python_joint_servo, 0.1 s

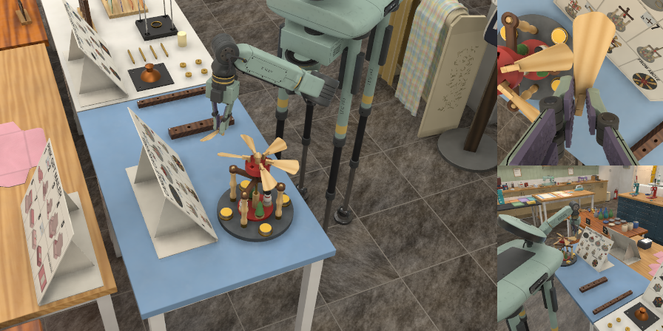R joints -46 118 63 75 73 115 129, 742 25 313, 15 3 -99, 21 -98 0, 12. Torso joints 618. Base. Camera 1786 846 1430, -59 -41 -70, -58 81 2
arm.servo_j([-0.803, 2.066, 1.100, 1.316, 1.277, 2.013, 2.247])
arm.gripper.move(0.012)
torso.move(0.618)
base.move(0.000, 0.000, 0.000)

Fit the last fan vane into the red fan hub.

arm.servo_j([-0.840, 2.056, 1.107, 1.250, 1.314, 2.007, 2.411])
arm.gripper.move(0.008)
